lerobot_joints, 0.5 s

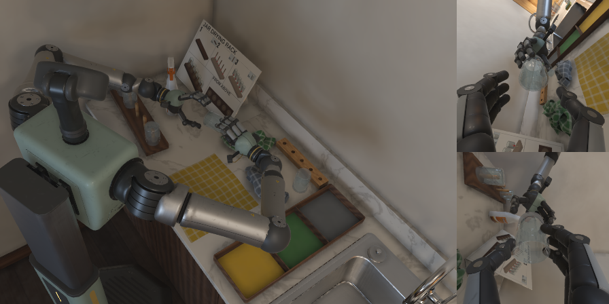R joints 61 68 -85 100 7 50 61, 551 -152 1142, 17 98 5, -17 -2 99, 52, tips 0 -38 145, 23 21 146, 0 32 146, -23 24 147. L joints 78 47 -103 105 8 23 98, 554 -47 1141, 15 -99 -8, -43 1 -90, 81, tips 0 50 145, 23 -48 147, 0 -49 147, -23 -48 146. Torso joints 816. Base. Camera -400 -730 2320, 56 32 -76, 57 -82 8
{"right_j1.pos": 60.5, "right_j2.pos": 67.7, "right_j3.pos": -85.2, "right_j4.pos": 100.0, "right_j5.pos": 7.3, "right_j6.pos": 49.7, "right_j7.pos": 61.2, "right_grip.pos": 41, "right_thumb_x.pos": 0.0, "right_thumb_y.pos": -37.8, "right_thumb_z.pos": 144.6, "right_index_x.pos": 23.0, "right_index_y.pos": 21.0, "right_index_z.pos": 146.5, "right_middle_x.pos": 0.0, "right_middle_y.pos": 31.9, "right_middle_z.pos": 146.1, "right_ring_x.pos": -23.0, "right_ring_y.pos": 23.5, "right_ring_z.pos": 146.8, "left_j1.pos": 78.0, "left_j2.pos": 46.6, "left_j3.pos": -102.7, "left_j4.pos": 104.8, "left_j5.pos": 8.3, "left_j6.pos": 22.8, "left_j7.pos": 98.5, "left_grip.pos": 64, "left_thumb_x.pos": 0.0, "left_thumb_y.pos": 49.8, "left_thumb_z.pos": 145.0, "left_index_x.pos": 23.0, "left_index_y.pos": -48.0, "left_index_z.pos": 146.5, "left_middle_x.pos": 0.0, "left_middle_y.pos": -48.5, "left_middle_z.pos": 146.9, "left_ring_x.pos": -23.0, "left_ring_y.pos": -47.7, "left_ring_z.pos": 146.4, "t1.pos": 815.6, "forward.pos": 0.0, "left.pos": 0.0, "turn_left.pos": 0.0}

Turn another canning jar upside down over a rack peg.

{"right_j1.pos": 60.5, "right_j2.pos": 67.7, "right_j3.pos": -85.1, "right_j4.pos": 100.1, "right_j5.pos": 7.4, "right_j6.pos": 49.7, "right_j7.pos": 61.2, "right_grip.pos": 29, "right_thumb_x.pos": 0.0, "right_thumb_y.pos": -24.7, "right_thumb_z.pos": 142.6, "right_index_x.pos": 23.0, "right_index_y.pos": 15.0, "right_index_z.pos": 145.4, "right_middle_x.pos": 0.0, "right_middle_y.pos": 25.5, "right_middle_z.pos": 145.1, "right_ring_x.pos": -23.0, "right_ring_y.pos": 14.8, "right_ring_z.pos": 144.6, "left_j1.pos": 77.1, "left_j2.pos": 42.6, "left_j3.pos": -101.6, "left_j4.pos": 103.8, "left_j5.pos": 7.8, "left_j6.pos": 19.7, "left_j7.pos": 98.4, "left_grip.pos": 64, "left_thumb_x.pos": 0.0, "left_thumb_y.pos": 50.1, "left_thumb_z.pos": 145.0, "left_index_x.pos": 23.0, "left_index_y.pos": -48.0, "left_index_z.pos": 146.9, "left_middle_x.pos": 0.0, "left_middle_y.pos": -48.2, "left_middle_z.pos": 146.9, "left_ring_x.pos": -23.0, "left_ring_y.pos": -48.0, "left_ring_z.pos": 146.4, "t1.pos": 815.6, "forward.pos": 0.0, "left.pos": 0.0, "turn_left.pos": 0.0}
